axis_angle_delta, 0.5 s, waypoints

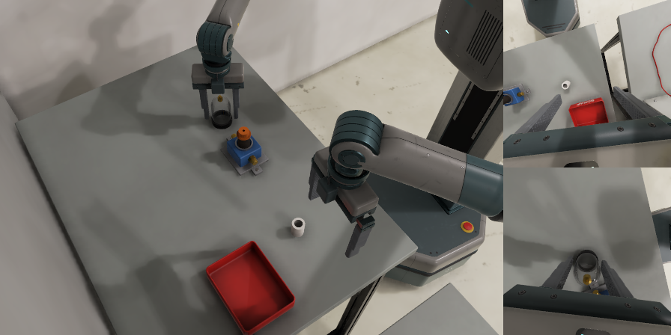R 716 -215 34, 0 0 -100, -91 42 0, 68. L 688 278 212, 0 0 -100, 0 100 0, 128. Camera 1019 608 1041, -24 -51 -82, -90 44 0

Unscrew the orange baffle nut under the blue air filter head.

right position: 0.0 0.0 8.0; rotation: 0.00 0.00 -1.00 54.2; gripper: 6.5
left position: 0.0 0.0 0.0
